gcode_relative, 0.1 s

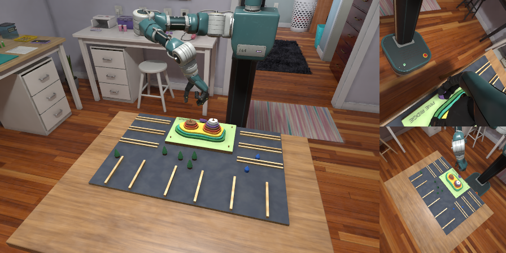R 389 -210 123, 14 -29 -95, -39 87 -32, 42, tips 15 18 125, 24 75 125, 6 75 125, -10 40 66, -22 39 59. Camera 1282 -31 667, -78 -17 -60, -21 98 0

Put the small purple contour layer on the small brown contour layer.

G91 G1 X-1.3 Y3.3 Z-0.8 A-0.5 B-0.3 C3.5 S41.8
